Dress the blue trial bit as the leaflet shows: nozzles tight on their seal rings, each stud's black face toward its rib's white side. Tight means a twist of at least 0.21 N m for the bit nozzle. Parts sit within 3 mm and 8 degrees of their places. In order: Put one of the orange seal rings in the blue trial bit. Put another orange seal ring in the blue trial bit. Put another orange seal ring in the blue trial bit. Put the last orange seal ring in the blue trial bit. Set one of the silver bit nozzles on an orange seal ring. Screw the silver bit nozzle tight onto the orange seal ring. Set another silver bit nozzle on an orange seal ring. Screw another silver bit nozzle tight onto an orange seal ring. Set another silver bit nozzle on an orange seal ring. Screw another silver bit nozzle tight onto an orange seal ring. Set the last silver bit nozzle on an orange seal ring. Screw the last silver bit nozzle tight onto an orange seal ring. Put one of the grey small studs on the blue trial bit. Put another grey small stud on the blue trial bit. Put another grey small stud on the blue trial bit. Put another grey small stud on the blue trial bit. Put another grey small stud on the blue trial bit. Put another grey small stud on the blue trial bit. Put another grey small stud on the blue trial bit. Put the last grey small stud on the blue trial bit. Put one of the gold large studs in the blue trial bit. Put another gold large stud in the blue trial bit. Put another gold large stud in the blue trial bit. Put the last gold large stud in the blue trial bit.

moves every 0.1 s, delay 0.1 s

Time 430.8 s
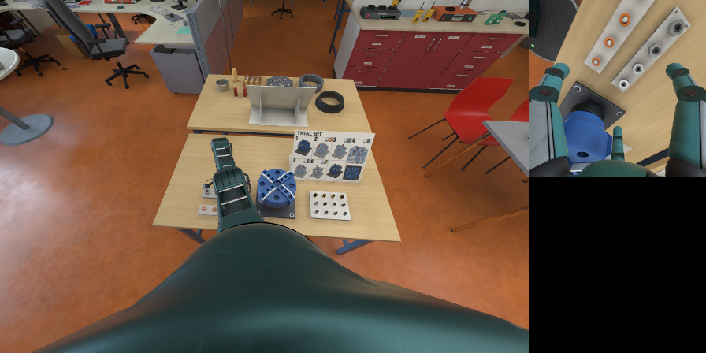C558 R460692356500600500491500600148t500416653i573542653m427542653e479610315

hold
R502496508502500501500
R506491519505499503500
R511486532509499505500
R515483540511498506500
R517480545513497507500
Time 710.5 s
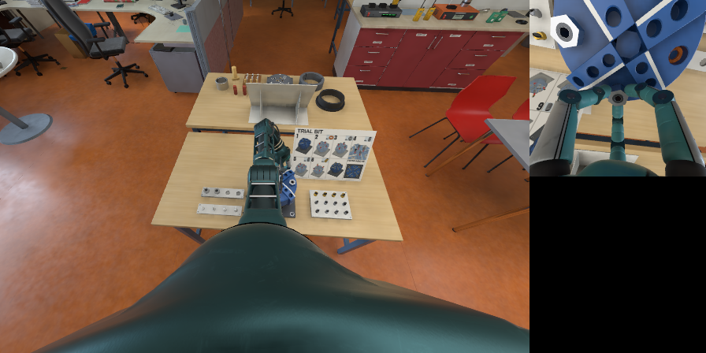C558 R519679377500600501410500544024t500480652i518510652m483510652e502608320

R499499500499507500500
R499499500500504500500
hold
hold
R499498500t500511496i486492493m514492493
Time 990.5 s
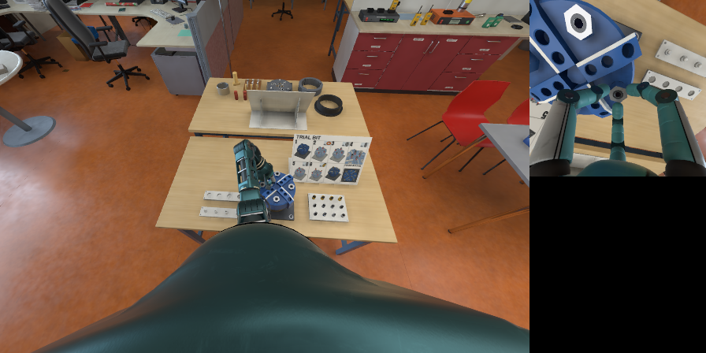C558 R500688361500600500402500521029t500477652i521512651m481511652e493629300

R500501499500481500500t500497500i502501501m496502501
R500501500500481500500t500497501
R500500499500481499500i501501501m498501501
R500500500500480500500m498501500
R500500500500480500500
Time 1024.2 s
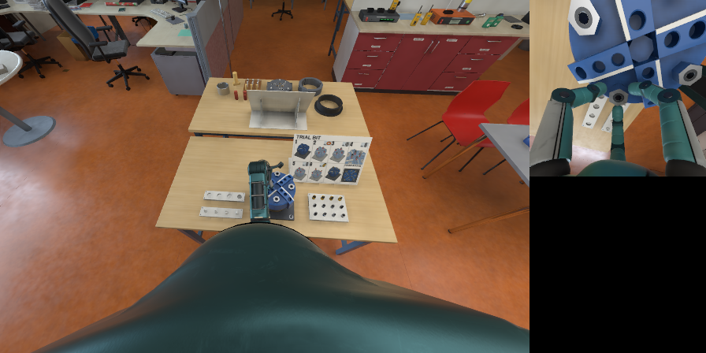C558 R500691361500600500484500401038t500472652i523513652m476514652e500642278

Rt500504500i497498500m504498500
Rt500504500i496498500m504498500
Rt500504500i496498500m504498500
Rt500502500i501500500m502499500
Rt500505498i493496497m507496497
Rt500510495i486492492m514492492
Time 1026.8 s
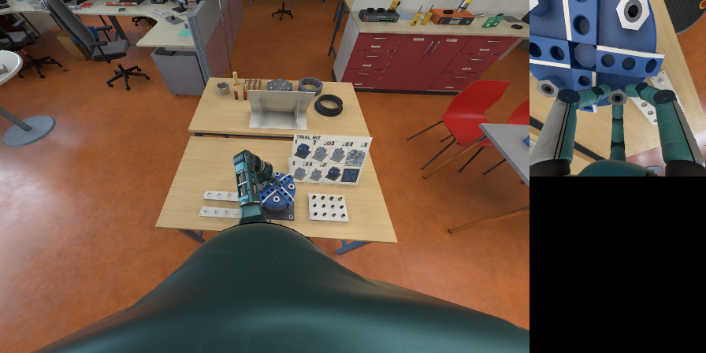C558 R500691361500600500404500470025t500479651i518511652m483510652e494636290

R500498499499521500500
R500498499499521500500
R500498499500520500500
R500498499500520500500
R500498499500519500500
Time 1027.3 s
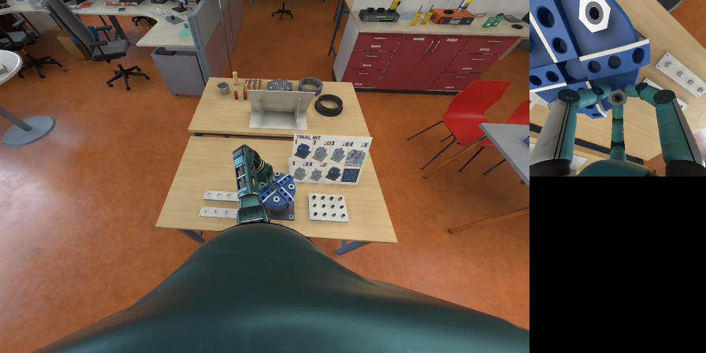C558 R500691360500600500400500506025t500479651i518510651m482510652e493632296

R500498499500517500500
R500498499500514500500
R500498500499510500500
R500498500499506500500
hold
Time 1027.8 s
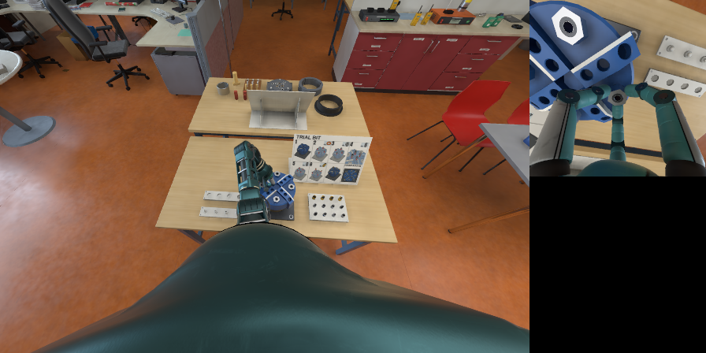C558 R500691360500600500406500534025t500479651i518511651m483510652e493628301

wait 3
R500497500
hold
R500496500
hold
hold
R500495499t500510496i488492494m513493494
R500494499t500503499i496497498m504497498
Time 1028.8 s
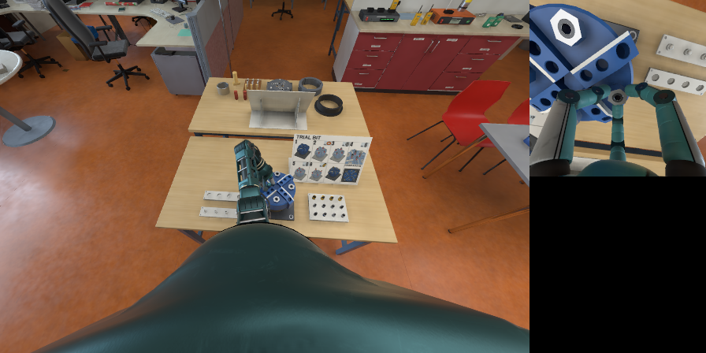C558 R500691360500600500406500535025t500479652i518511652m483510652e493628301

R500492499501497500500t500499500i501500500m499500500
R499492499500492500500t500498500i501501500m499501500
R499495499500486500500t500498500i502501500m498501500
R500500500500482500500t500495500i504502500m494503500
R500501500500480500500i504502500
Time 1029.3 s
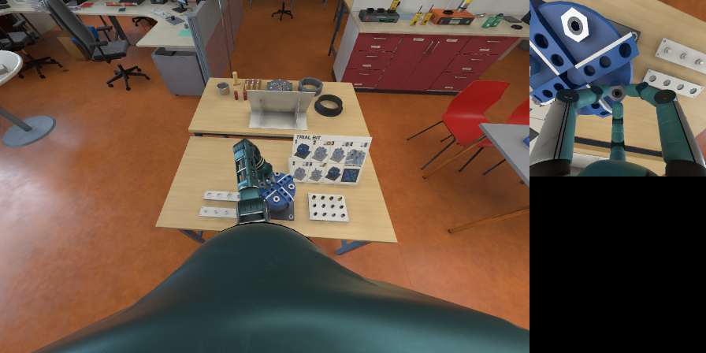C558 R500688361500600500402500522029t500477652i520512652m481511652e493630299

R500501500499480500500
R500500500500479500500t500498501i502501501
R500500499500480500500m499501501
R500500499500480500500
R501501500500480500500
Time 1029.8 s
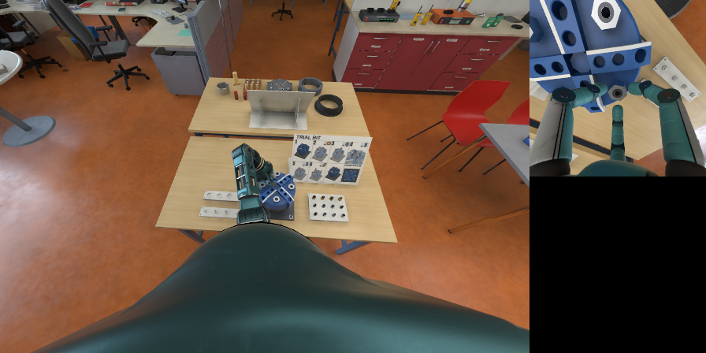C558 R500688361500600500401500486039t500472653i524514653m476514652e494634293

R501501500501480500500
R500500500500480500500
R500500500500480500500
R500500500500480500500
R501500499501480501500
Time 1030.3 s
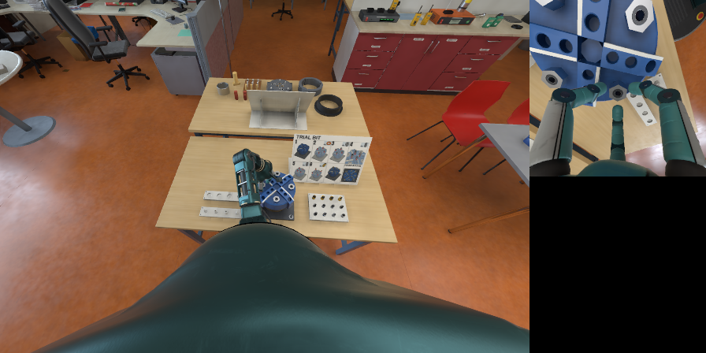C558 R500688361500600500412500452039t500472653i524514653m476514653e495637287

R500499499500480501500
R500500500500479500500
R500501500500480500500
R500501500501480500500
R500500500501480500500
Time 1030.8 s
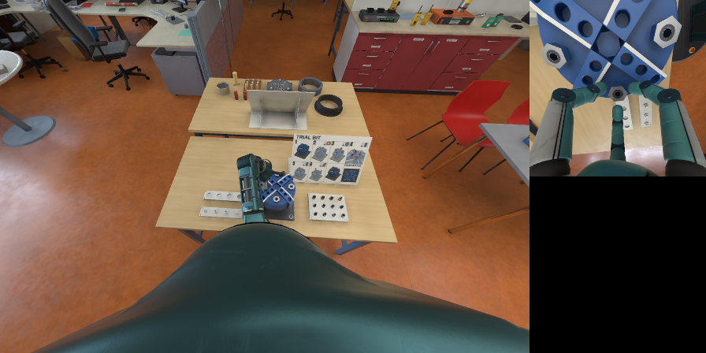C558 R500688361500600500435500424039t500472653i524514653m476514653e497640282

R499499500500480500500
R499499500500480500500
R500501500500481501500
R500503500500482501500
R501504500500486500500
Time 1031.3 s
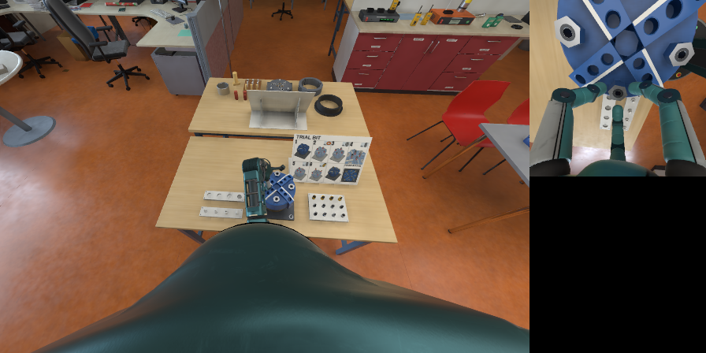C558 R500688361500600500465500406039t500472653i524514653m476514653e499641279

R500504500500491500500
R500504500500495500500
R500502500500497500500
hold
R500500500
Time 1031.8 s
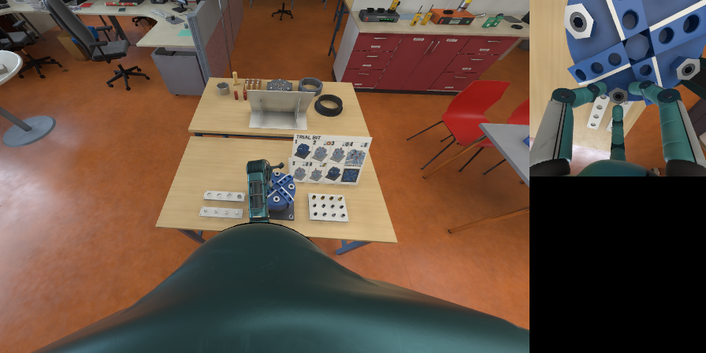C558 R500690361500600500478500403039t500472653i524514653m476514653e500641278

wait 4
R500502500
hold
hold
hold
Rt500505500i495497500m505497500
hold
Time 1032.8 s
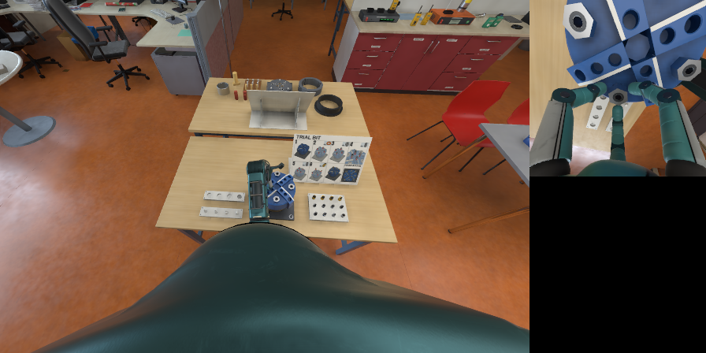C558 R500690361500600500477500403038t500472653i523513653m476514653e500641278

Rt500506500i495497500m505497500
Rt500505500i499500500m505497500
Rt500501500i497498499m503499499
Rt500506497i490494495m509495495
Rt500511495i484491492m515492492
Rt500511495
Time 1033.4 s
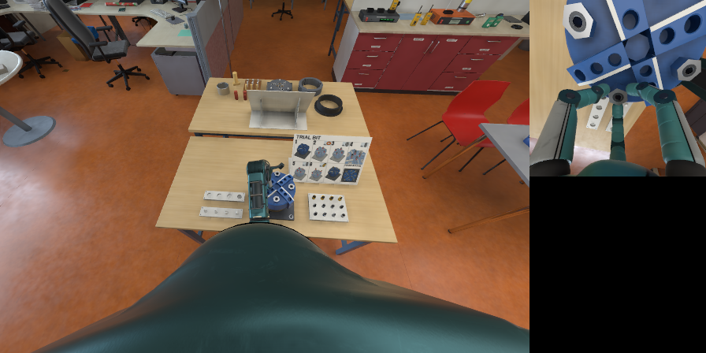C558 R500691361500600500477500403028t500478653i520511653m481511653e500641278

R500500500500502500500
R499500500501505500500
R499499501500510500500
R499499501500515501500
R500499501500519500500t500510495
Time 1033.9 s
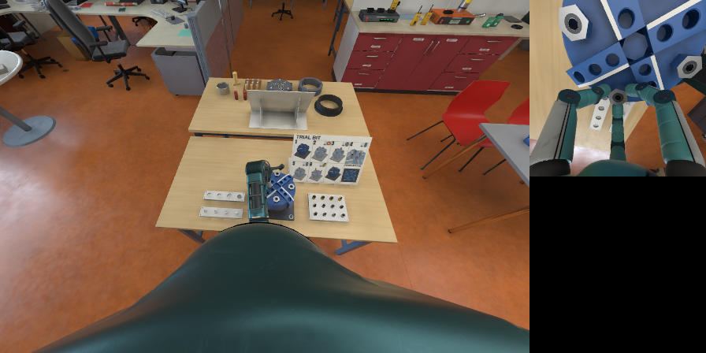C558 R500691361500600500468500405025t500479652i519511652m483510652e499641279

R500499500500520500500t500511495i484491492m514492493
R499499500500520500500t500512495i483490491m516491492
R500499501500520500500
R500499501500519500500t500513494i482489490m517491491
R500499501500519500500m518490490
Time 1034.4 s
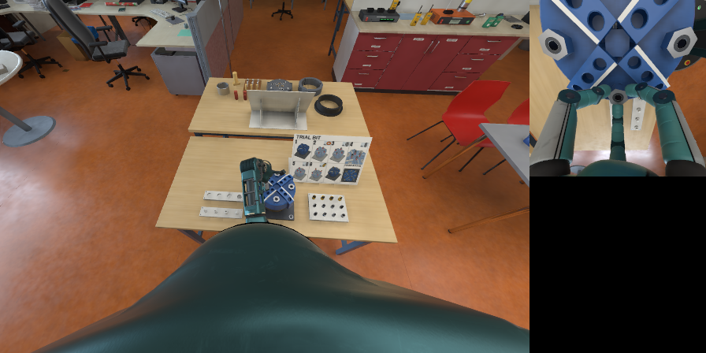C558 R500691361500600500437500422024t500480652i518511652m483510652e497640282

R500499501500519500500t500511495i484490492m515492492
R500499500500520499500t500513494i482489490m517491491
R500499500500520499500i481489490m517490490
R499499500500519500500t500511495i484490492m515492492
R499499500500519500500t500509496i487492493m512494494
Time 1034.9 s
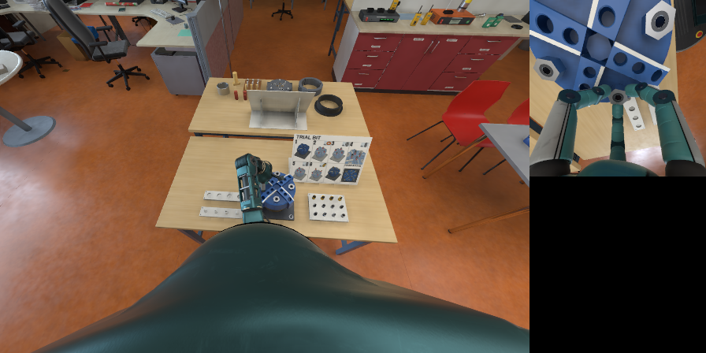C558 R500691361500600500415500448024t500480652i518510652m483510652e495638287

R499499500500519500500t500511495i485491492m514493493
R500499500500520500500t500512495i483490491m516492492
R500499500500520500500t500514494i482489490m517491491
R500499500500519500500i482489490
R500499500499519500500i482489490
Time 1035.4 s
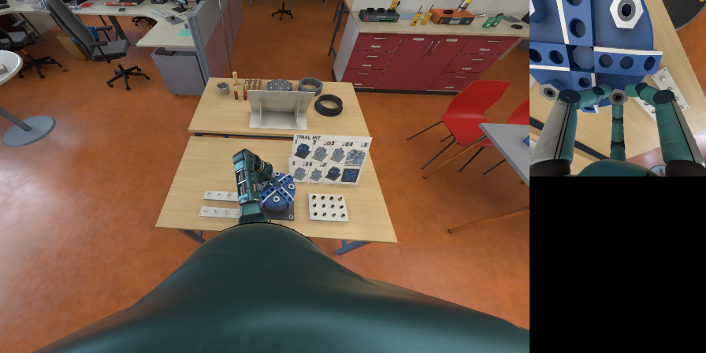C558 R500691361500600501402500480024t500479652i518510652m483510652e494634292

R500499499499520500500i482489490
R500499500500520500500
R500499500500519500500t500511495i485490492m515492492
R499499499500519500500t500509496i487492494m512494494
R500499499500518500500t500510496i486491493m513494494
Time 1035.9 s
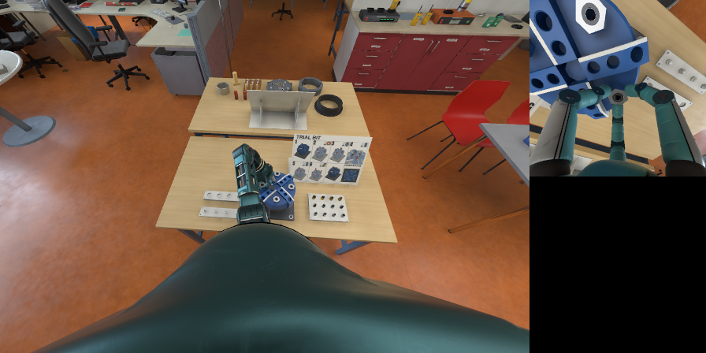C558 R500691361500600500401500514024t500479652i518510652m483510652e493630298

R500500500500515500500t500509496i487492494m512494494
R500500500500511500500i488492494m512494494
R500499500500507500500i488492494m512494494
R499499500500504501500t500510495i487491493m513493493
R499499500499502501500t500509496i488492494m512494494
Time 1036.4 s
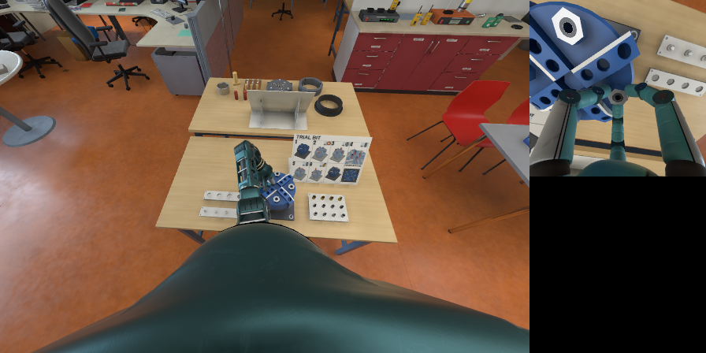C558 R500691361500600501406500534024t500479652i518510652m483510652e493628301

Ri488492494m512494494
Rt500511495i486490492m514493493
Rt500510496i488491494m512494494
Ri488491494m512494494
Rt500508497i490493495m510495495
R500498500t500503499i497498499m503498499
R500497500t500499500i501500500m499500500
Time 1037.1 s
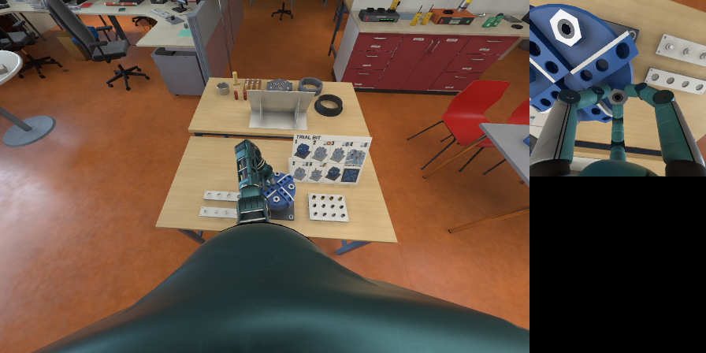C558 R500691361500600500407500536025t500479652i518510652m483510652e493628302

R500495499501496500500t500499500i501501500
R499493499501492499500t500498499i501501499m499501499
R499495500500487499500t500498499i502501499m498501499
R500498501499483500500t500496500i504502500m495503500
R501500501500481500500
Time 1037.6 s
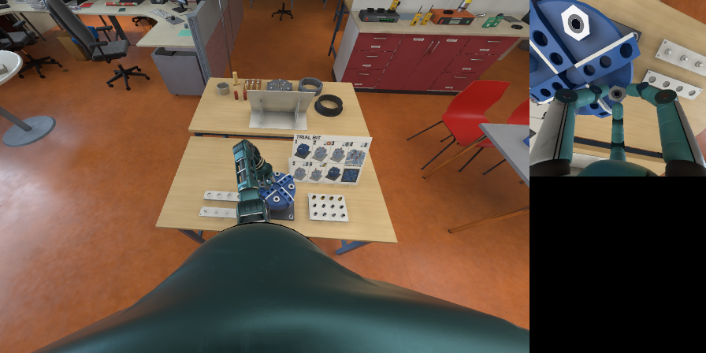C558 R500688361500600500402500520032t500475652i521512652m480512652e493630299

R500501500500480500500
R500501499500480500500i502501500
R500500499500481500500t500499500
R500500500501481500500
R500500500501481500500
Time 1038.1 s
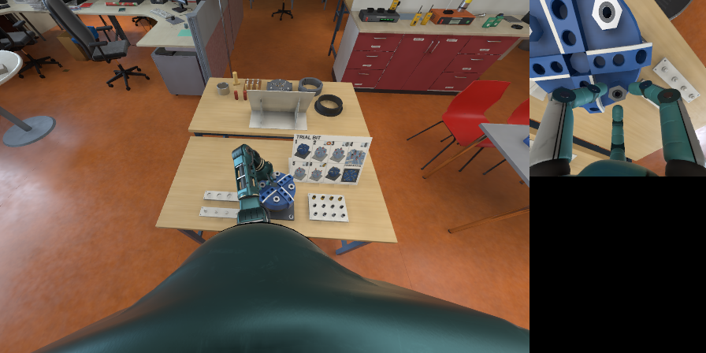C558 R500689361500600500401500485038t500473652i524514652m476514652e494634293

R500500500500481500500
R500500500500480500500
R500500501500480500500
R500501500500481500500
R500500500500481500500
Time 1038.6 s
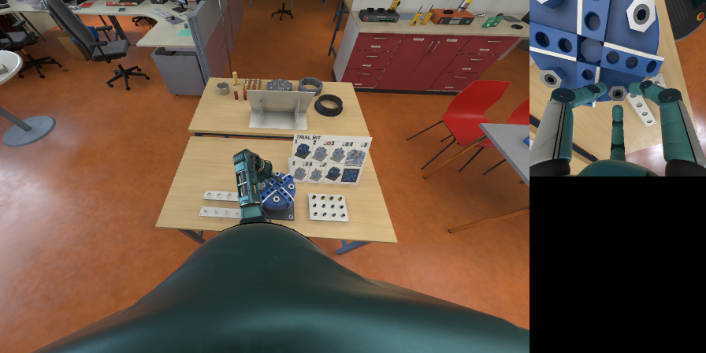C558 R500689361500600500411500455038t500472652i524514652m476514652e495637289

R500500499500481500500
R501499500501481500500
R501499500501481501500
R500500500500480501500
R500500500500480500500
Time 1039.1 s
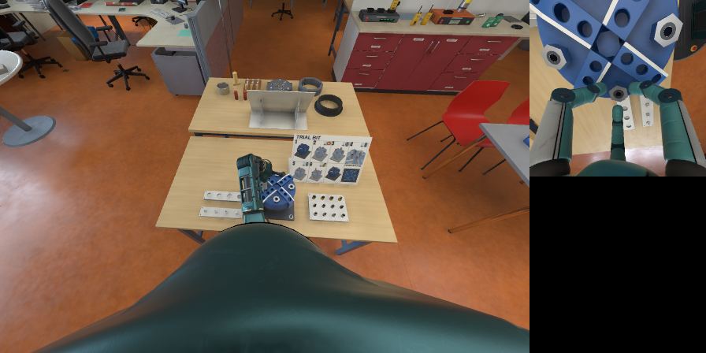C558 R500688361500600500431500428039t500472652i524514652m476514652e496639284

R500500500500481500500
R499500500500481500500
R499500500500481500500
R500501500500481500500
R501502500501482500500
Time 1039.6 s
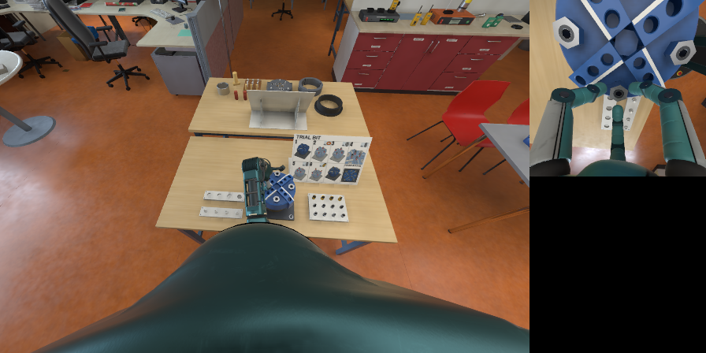C558 R500688361500600500460500408039t500472652i524514652m476514652e498641280

R500503500500483501500
R500504500500487501500
R501504500500491500500
R500504499500495500500
R499503500500497500500
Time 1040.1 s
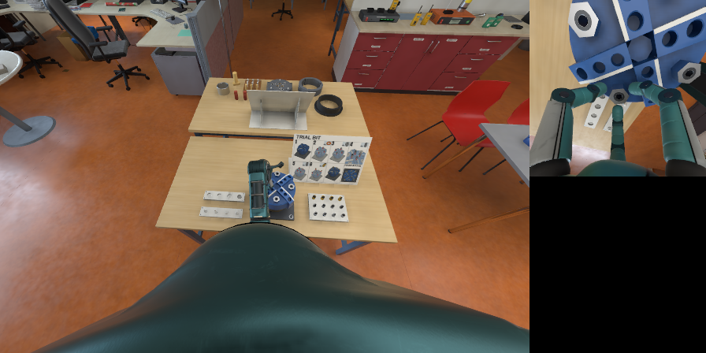C558 R500690361500600500483500402039t500472652i524514652m476514652e500641278

hold
hold
hold
Rt500504500i496498500m504498500
hold
Rt500504500m504498500
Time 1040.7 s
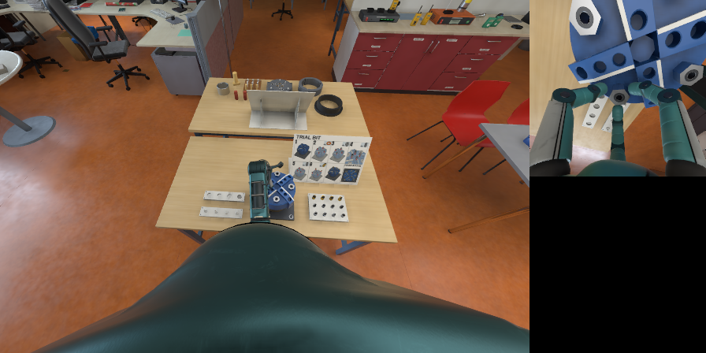C558 R499691361500600500484500401033t500475652i522513652m479512652e500641278

Rt500504500i496498500m504498500
Rt500504500i496498500m504498500
Rt500504500i501500500m504498500
R500500500t500504501m500500499
Rt500499500i498499499m501499499
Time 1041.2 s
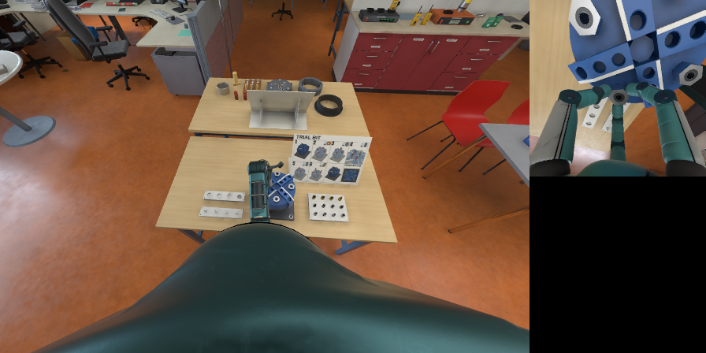C558 R500691361500600500484500401027t500481653i521512653m482511652e500642278

Rt500505497i490494496m509495496
Rt500510494i483490492m516491492
Ri486492493m514492493
Rt500509497
R500499500500502500500i487492494
R500499500500506500500
R500499500500511500500t500508496
R501499499500516500500
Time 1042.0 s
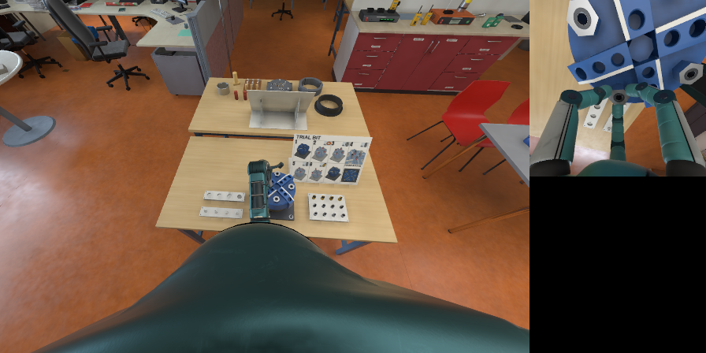C558 R500691361500600500479500402023t500481652i519511652m483510652e500641278

R501499499500519500500
R500499499500520500500
R500499499500520500500t500509496i486492493m514492493
R500499499500520500500i487492493m513492493
R500499499500521500500t500510495i485491492m515491492
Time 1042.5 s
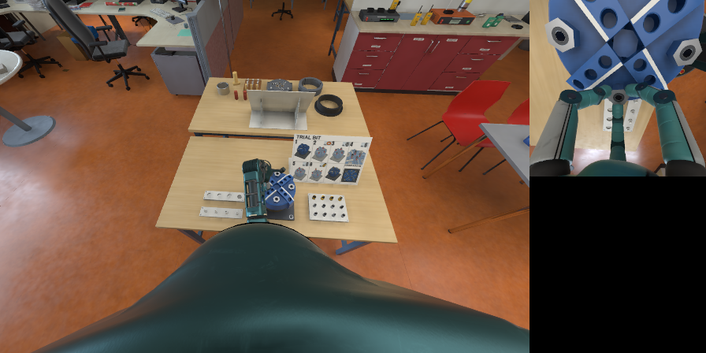C558 R500691361499600500448500415023t500481652i519511652m483510652e498640280

R500500499500520499500t500509496i486492493m514491493
R500500499500520499500i487492494m513492493
R500499499500520500500t500510495i485491492m515491492
R500499499500521500500t500509496i486492493m514491493
R499499499499520500500m514491493
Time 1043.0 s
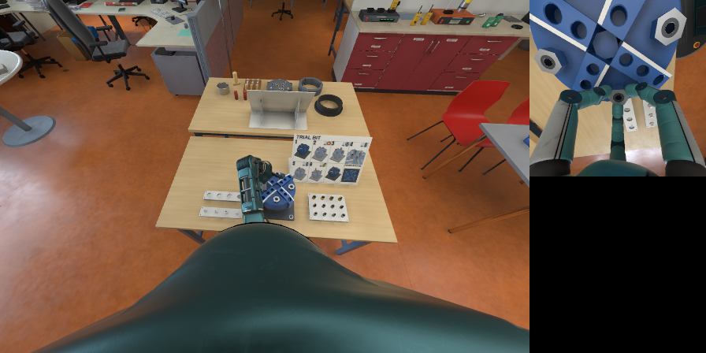C558 R500691361500600501421500439023t500481652i518511652m483510652e496638285

R499499499499520500500i487492494m513492494
R499499500500520500500i486491493m513491493
R499499500500520500500t500511495i484490492m515490491
R499499500500520500500t500512495i482489491m517489490
R499500500500520500500t500513494i482489490m518488489
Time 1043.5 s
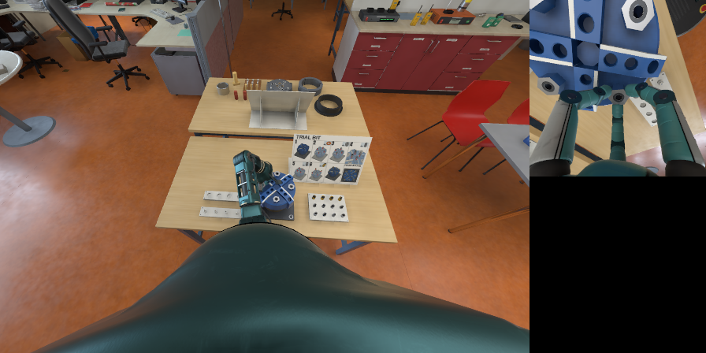C558 R500691361500600500406500467023t500481652i518511652m484509652e494636290

R499500500500520500500i482489490m518488489
R499500500500520500500i482489490m518488490
R499500500499520500500i482489490m518488490
R499500500499520501500i482488490m518488490
R500499499500520501500i482488490m517488489
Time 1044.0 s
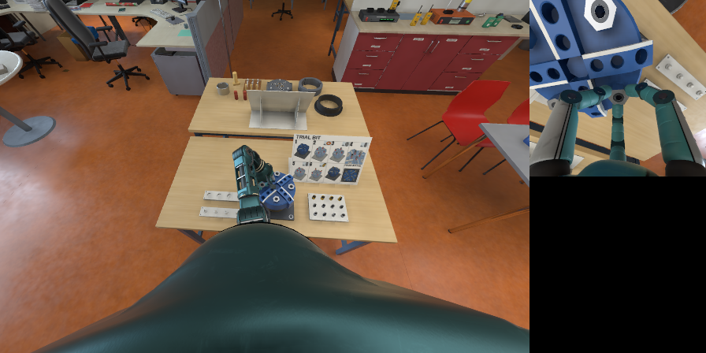C558 R500691361500600500400500506022t500481652i518511652m484509652e493631298

R500499499500519500500i482488490m517488489
R499499499500516500500t500510495i485490492m515489491
R499499499500512500500t500508496i488491493m512491493
R499499500500508500500i488491493m512491493
Rt500510496i486490493m514490492
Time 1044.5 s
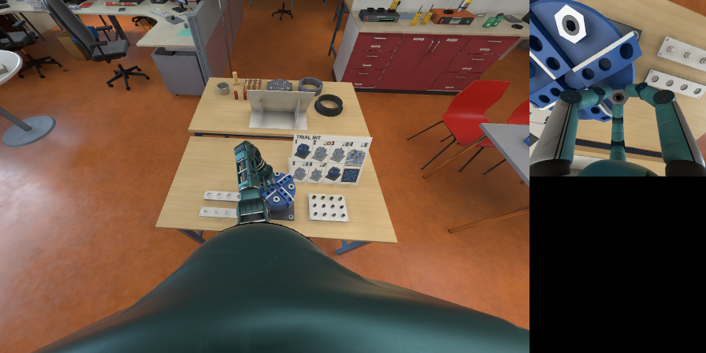C558 R500691361500600501406500534023t500481652i518511652m484510652e493628301

Rt500509497i488491494m512490493
Rt500510496i486490493m514489492
R499499500500501500500t500512495i484489491m516488491
Rt500513494i482488490m517487489
Ri482488490m517487489
Ri482488490m517487489
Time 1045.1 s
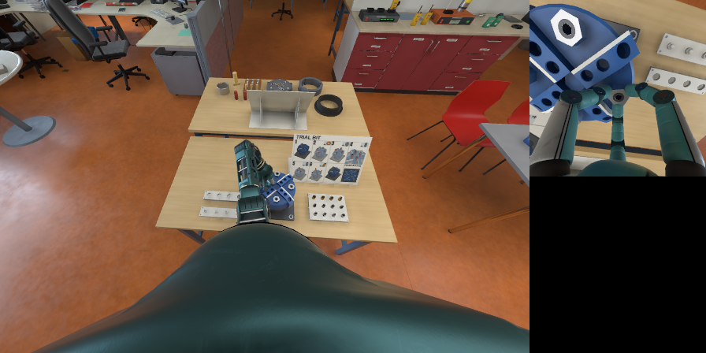C558 R500691361500600500407500536023t500481652i518511652m484509652e493628302

R499498500t500507497i491494495m509493495
R499497501t500501500i500500501m500500501
R499495501500498501500t500499500i501500500m499500500
R499493500500494500500t500499500i501501500m499501500
R499494499500489500500t500499499i501501499m498501499
R499498499500484500500t500498499i502501499
R500500499500482500500t500494500i504502500m494503500
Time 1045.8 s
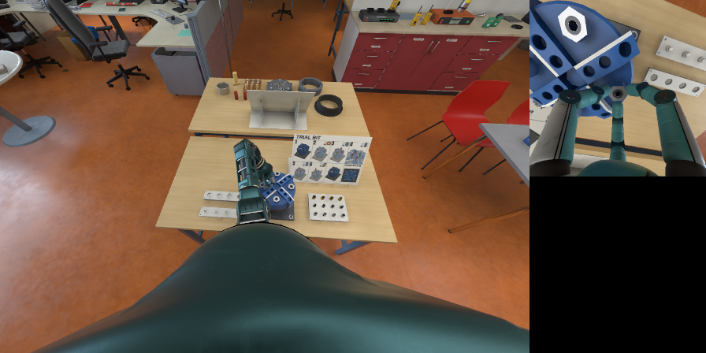C558 R500689361500600500404500528027t500479652i520512652m482510652e493629301

R501500500500481500500
R500500500500480500500
R500500500500480500500
R500501500500481500500t500499500
R501500500500481500500
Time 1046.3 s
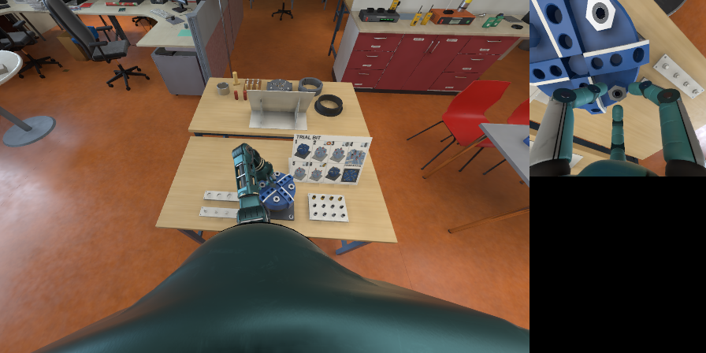C558 R500689361500600500400500491038t500473652i524514652m477514652e494633294

R500500499501481500500
R500499499501481500500
R500500499500481500500
R501500500500481500500
R501500500500481500500
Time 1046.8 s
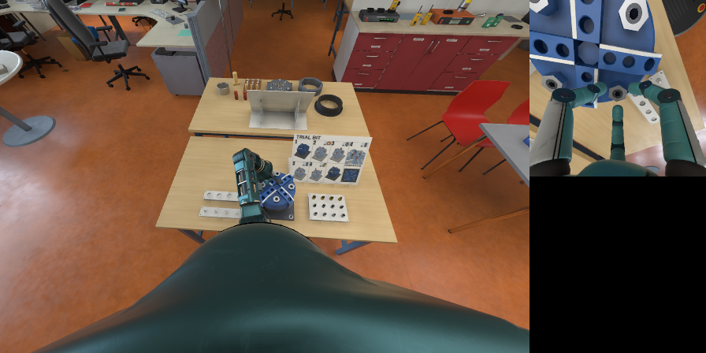C558 R500689361500600500409500458038t500472652i524514652m476514652e495637288

R500500500500481500500
R500501500500481500500
R500500500501480500500
R500500499501480500500
R499500500500481500500
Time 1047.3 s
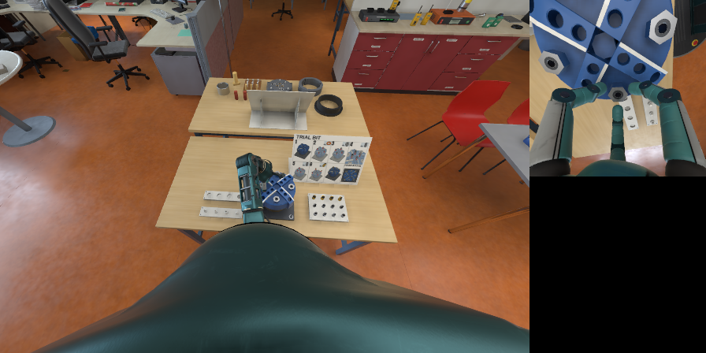C558 R500689361500600500426500432038t500472652i524514652m476514652e496639284

R499500500500481500500
R500500501500481501500
R500500500500481501500
R500500500500481500500
R500501500501481500500
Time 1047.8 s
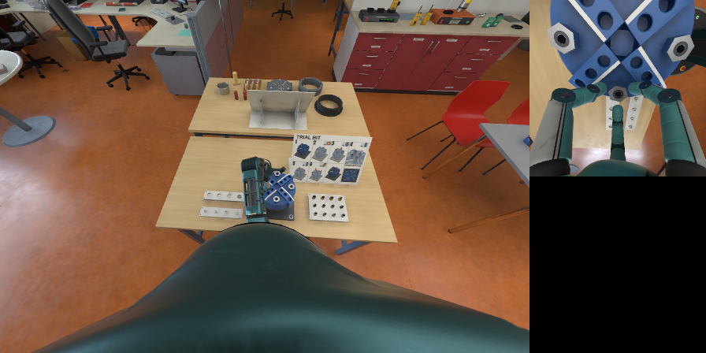C558 R500689361500600500453500412038t500472652i524514652m476514652e498641280

R500502500500482500500
R500503500500485500500
R500504500500489500500
R500505500500493501500
R500503500500496501500
